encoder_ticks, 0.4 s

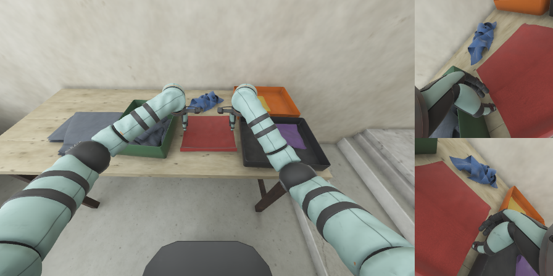R joints 60 15 -17 76 57 -119 74, 621 -114 871, -21 3 -98, 97 -9 -21, 25, tips 12 21 104, 18 58 105, 3 58 105. L joints 70 30 -45 76 75 -105 85, 620 103 872, -21 -2 -98, -97 -8 21, 25, tips 13 -21 105, 18 -58 105, 3 -58 105. Torso joints 207. Base. Head 0 40. Camera 165 0 1328, 64 0 -76, 0 -100 0
2730,2214,1859,2917,2693,695,2890,25,12,21,104,18,58,105,3,58,105,2848,2393,1539,2913,2904,857,3017,25,13,-21,105,18,-58,105,3,-58,105,207,0,0,2048,2048,2503

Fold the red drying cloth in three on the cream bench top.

2670,2257,1834,3083,2696,718,2839,25,13,21,104,18,58,105,3,58,105,2803,2456,1546,3082,2849,893,2989,25,13,-21,105,18,-58,105,3,-59,105,206,0,0,2048,2048,2504
